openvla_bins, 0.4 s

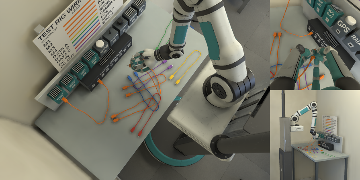R -11 -136 1176, -81 23 54, 27 -67 69, 7, tips 0 -10 140, 6 -2 139, 6 8 140, -4 14 142, -12 -11 142. Base. Camera 2126, 2 -29 -96

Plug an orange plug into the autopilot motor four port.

83 145 176 138 155 173 0 128 128 128 128 128 128 128 128 128 128 128 128 128 128 128 128 128 128
